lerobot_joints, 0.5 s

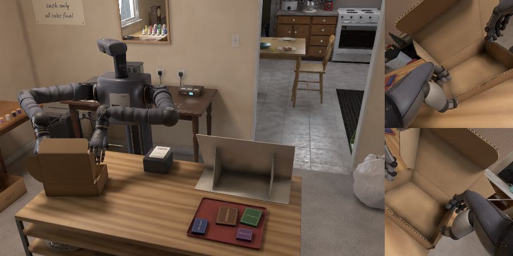R joints 100 44 -101 94 81 -44 38, 632 -129 113, 3 20 -98, 92 37 10, 45, tips 15 17 124, 21 77 125, 4 77 125, -12 78 122, -28 80 109. L joints 90 29 -83 109 54 -89 92, 554 42 117, 4 -14 -99, -98 -18 -1, 48, tips 15 -15 124, 21 -78 126, 4 -78 125, -12 -78 122, -28 -81 109. Torso joints 650. Base. Camera 1844 808 945, -88 -20 -43, -21 98 -3
{"right_j1.pos": 100.2, "right_j2.pos": 44.0, "right_j3.pos": -100.8, "right_j4.pos": 94.1, "right_j5.pos": 81.0, "right_j6.pos": -44.2, "right_j7.pos": 37.6, "right_grip.pos": 47, "right_thumb_x.pos": 15.0, "right_thumb_y.pos": 17.0, "right_thumb_z.pos": 124.0, "right_index_x.pos": 21.0, "right_index_y.pos": 76.8, "right_index_z.pos": 125.4, "right_middle_x.pos": 3.7, "right_middle_y.pos": 77.1, "right_middle_z.pos": 125.4, "right_ring_x.pos": -12.3, "right_ring_y.pos": 78.1, "right_ring_z.pos": 121.9, "right_little_x.pos": -27.5, "right_little_y.pos": 80.2, "right_little_z.pos": 109.4, "left_j1.pos": 89.8, "left_j2.pos": 28.5, "left_j3.pos": -83.2, "left_j4.pos": 108.7, "left_j5.pos": 54.1, "left_j6.pos": -88.9, "left_j7.pos": 91.5, "left_grip.pos": 50, "left_thumb_x.pos": 15.2, "left_thumb_y.pos": -14.8, "left_thumb_z.pos": 124.0, "left_index_x.pos": 21.1, "left_index_y.pos": -77.9, "left_index_z.pos": 125.6, "left_middle_x.pos": 4.5, "left_middle_y.pos": -77.9, "left_middle_z.pos": 125.0, "left_ring_x.pos": -12.1, "left_ring_y.pos": -78.5, "left_ring_z.pos": 122.0, "left_little_x.pos": -27.7, "left_little_y.pos": -80.9, "left_little_z.pos": 109.4, "t1.pos": 650.1, "forward.pos": 0.0, "left.pos": 0.0, "turn_left.pos": 0.0}

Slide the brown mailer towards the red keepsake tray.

{"right_j1.pos": 104.2, "right_j2.pos": 50.4, "right_j3.pos": -99.0, "right_j4.pos": 97.1, "right_j5.pos": 79.4, "right_j6.pos": -46.8, "right_j7.pos": 51.8, "right_grip.pos": 47, "right_thumb_x.pos": 14.7, "right_thumb_y.pos": 17.6, "right_thumb_z.pos": 124.2, "right_index_x.pos": 21.0, "right_index_y.pos": 76.4, "right_index_z.pos": 125.0, "right_middle_x.pos": 3.8, "right_middle_y.pos": 76.9, "right_middle_z.pos": 125.5, "right_ring_x.pos": -12.4, "right_ring_y.pos": 78.0, "right_ring_z.pos": 121.8, "right_little_x.pos": -27.5, "right_little_y.pos": 80.1, "right_little_z.pos": 109.5, "left_j1.pos": 88.3, "left_j2.pos": 17.5, "left_j3.pos": -91.0, "left_j4.pos": 101.4, "left_j5.pos": 50.9, "left_j6.pos": -91.1, "left_j7.pos": 93.5, "left_grip.pos": 50, "left_thumb_x.pos": 15.5, "left_thumb_y.pos": -14.7, "left_thumb_z.pos": 123.9, "left_index_x.pos": 21.1, "left_index_y.pos": -78.1, "left_index_z.pos": 125.6, "left_middle_x.pos": 4.5, "left_middle_y.pos": -78.0, "left_middle_z.pos": 125.0, "left_ring_x.pos": -12.1, "left_ring_y.pos": -78.6, "left_ring_z.pos": 122.0, "left_little_x.pos": -27.9, "left_little_y.pos": -81.1, "left_little_z.pos": 108.7, "t1.pos": 651.0, "forward.pos": 0.0, "left.pos": 0.0, "turn_left.pos": 0.0}
